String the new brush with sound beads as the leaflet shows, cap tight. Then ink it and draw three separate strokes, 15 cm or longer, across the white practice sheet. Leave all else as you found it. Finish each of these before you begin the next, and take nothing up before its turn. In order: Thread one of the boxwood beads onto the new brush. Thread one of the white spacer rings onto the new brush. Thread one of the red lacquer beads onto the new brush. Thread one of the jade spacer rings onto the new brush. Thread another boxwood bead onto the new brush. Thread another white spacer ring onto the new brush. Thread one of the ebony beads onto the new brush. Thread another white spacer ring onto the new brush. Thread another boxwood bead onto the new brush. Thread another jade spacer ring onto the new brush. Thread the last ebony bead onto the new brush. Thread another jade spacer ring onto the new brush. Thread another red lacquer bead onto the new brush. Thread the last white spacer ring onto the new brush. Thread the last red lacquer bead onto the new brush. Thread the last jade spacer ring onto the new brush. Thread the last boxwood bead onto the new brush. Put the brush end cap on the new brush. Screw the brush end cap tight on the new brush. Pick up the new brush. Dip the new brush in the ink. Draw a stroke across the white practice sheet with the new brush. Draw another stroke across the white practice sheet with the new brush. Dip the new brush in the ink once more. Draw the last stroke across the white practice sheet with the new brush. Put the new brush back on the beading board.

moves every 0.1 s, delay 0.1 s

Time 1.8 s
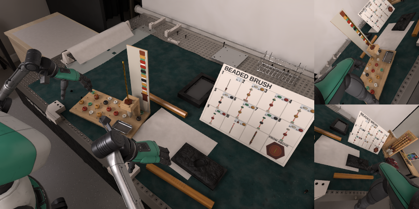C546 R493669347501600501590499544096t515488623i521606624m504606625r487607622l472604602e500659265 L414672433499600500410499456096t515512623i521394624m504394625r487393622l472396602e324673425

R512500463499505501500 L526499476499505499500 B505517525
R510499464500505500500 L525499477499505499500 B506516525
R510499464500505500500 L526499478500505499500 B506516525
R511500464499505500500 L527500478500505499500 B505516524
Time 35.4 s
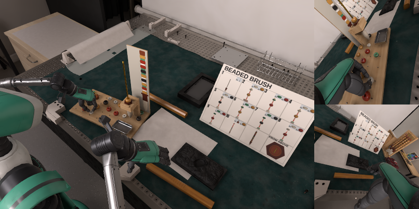C546 R492669347500600500590500544096t515488623i521606624m504606625r487607622l472604602e482656259 L416717450500600500402500480000t516464623i516441623m506456565r490458558l478459553e307670442

Lt499502502i499498502m500501509r500501508l501502507
Lt499501502i499499502
Lt500499501i500500501
Lt500496500i500504500m500499502
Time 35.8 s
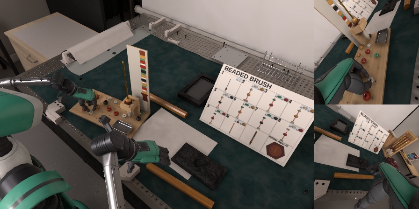C546 R492669347500600500590500544096t515488623i521606624m504606625r487607622l472604602e482656259 L416717450500600500402500480000t515464624i516441625m506457574r490460566l479461560e307670442

Lt500495500i501505500
Lt500496500
Lt500496500i501505500
Lt500508500i499494500
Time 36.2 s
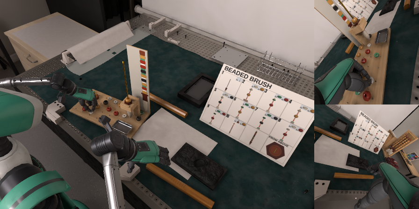C546 R492669347500600500590500544096t515488623i521606624m504606625r487607622l472604602e482656259 L416717450500600500402500480000t515459625i517446626m506456574r490459566l479461560e307670442

Lt500514500i499487500
Lt500516500i499484500
Lt500511500
hold
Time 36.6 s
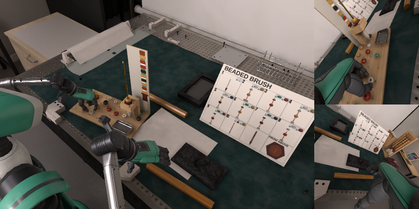C546 R492669347500600500590500544096t515488623i521606624m504606625r487607622l472604602e482656259 L416717450500600500402500480017t515476625i516430626m506456574r490459566l479461560e307670442

hold
hold
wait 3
L500504500
L500509501
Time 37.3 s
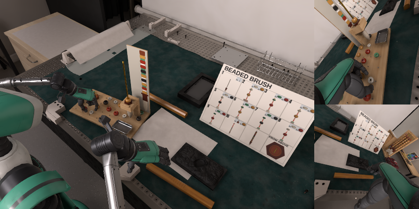C546 R492669347500600500590500544096t515488623i521606624m504606625r487607622l472604602e482656259 L416718450500600500402500480019t515477625i516429626m506456574r490459566l479461560e307670442

L501509501
L501506500
Li499500500
Li499499500
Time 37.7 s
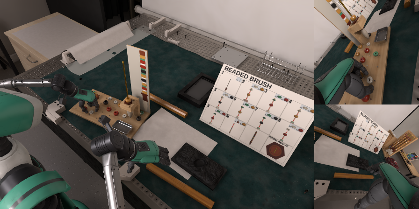C546 R492669346500600500590500544096t515488623i521606624m504606625r487607622l472604602e482656259 L416719450501600500402501480018t515477624i515430626m506456574r490459566l479461560e308671442

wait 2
Lt501494500i500505500
hold
Li500506500
Lt500494500i500507500
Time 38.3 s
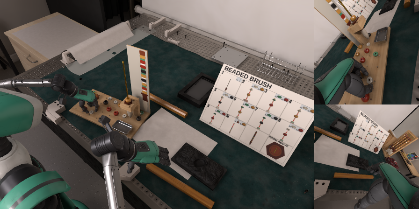C546 R492669346500600500590500544096t515488623i521606624m504606625r487607622l472604602e482656259 L416719450501600500402501480013t515473625i515433626m506456574r490459566l479461560e308671442

L499504500t500495500i501507500
Lt500496500i501509499
Lt500495500i501510499
Lt500498499i501508498
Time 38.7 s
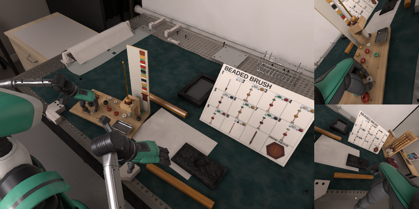C546 R492669346500600500590500544096t515488623i521606624m504606625r487607622l472604602e482656259 L417719450502600500402502480007t515468625i515436627m506456574r490459566l479461560e308671442

Lt501493498i502511497m500500499r500500498l500499498
Lt501489496i503515495m500500497r500500497l500500497
Lt501487496r500500497
Lt501488496m500500497r500500497l501500497
Lm500500497r500500497
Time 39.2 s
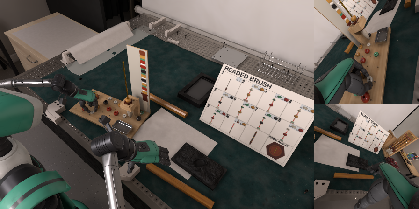C546 R492669347500600500590500544096t515488623i521606624m504606625r487607622l472604602e482656259 L417719451501600500402501480005t516467624i516437626m507456571r490459562l479461556e308671442

L498503499t500495499i501508498m500500499r500500499l500500499
L498501499t500501500i500501500m500500502r500500502l499500502
L498496499t500501500i500499500m500500502r500500502
L499491499t500502500i500499500
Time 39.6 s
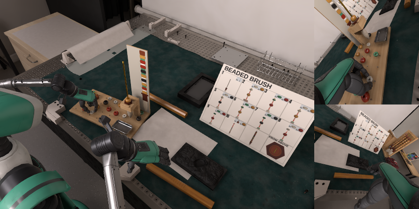C546 R492669347500600500590500544096t515488623i521606624m504606625r487607622l472604602e482657259 L416718450501600500402500480008t515469624i516436626m507456572r490460563l478461557e307671442

L500485500t500502500i500498500
L500483499t500506500i499494499m500500501r500500501
L500486499t500508500i499492499m500500502r500500502l501500501
Li500494499l501500502
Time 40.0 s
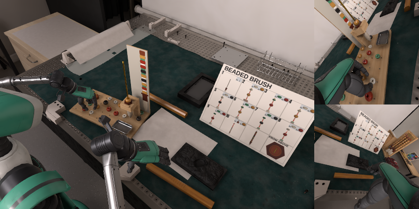C546 R492669347500600500590500544096t515488623i521606624m504606625r487607622l472604602e482656259 L416713450500600500402500480016t515474624i515431626m507456573r490460564l479461558e308670442

hold
Lr500500501l500500501
Li500501500m500500501
Lt500501501i499499501
Lt500508502i499490502
Lt500520502i499478501
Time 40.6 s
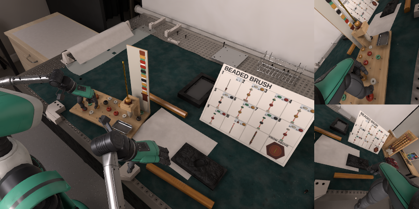C546 R492669347500600500590500544096t515488623i521606624m504606625r487607622l472604602e482656259 L416712450500600500402500480024t515480625i515425627m507456574r490460566l479461560e308670442

Lt500528499i500473498
Lt500526496i501478496
Lt500516497
hold
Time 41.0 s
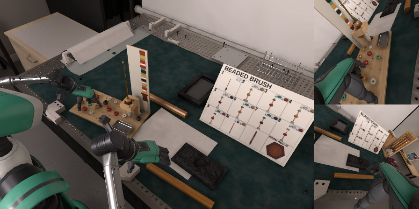C546 R492669347500600500590500544096t515488623i521606624m504606625r487607622l472604602e482656259 L416712450500600500402500480069t515510623i515396624m507456574r490460566l479461560e308670442

hold
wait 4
Lt500490502i500511502
Lt500484502i500517500
Lt500485499i500517495
